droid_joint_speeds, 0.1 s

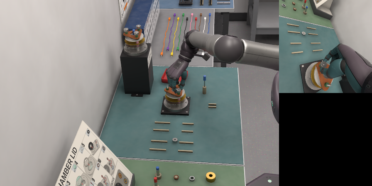R joints -31 66 -71 100 102 87 -121, 552 -24 125, 0 0 -100, 62 79 0, 8, tips 14 30 125, 16 62 126, 6 44 70, -10 40 63, -21 40 56. Torso joints 753. Base. Camera 308 1378 1180, 23 -77 -60, -97 -23 -8

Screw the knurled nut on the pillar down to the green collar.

[0.00, 0.00, 0.00, 0.00, 0.00, 0.00, 0.00, 0.86, -0.003, -0.013, 0.000, -0.004, 0.015, 0.001, 0.000, 0.000, 0.000, 0.000, 0.000, 0.000, 0.000, 0.000, 0.000, 0.000, 0.000, 0.000, 0.00]
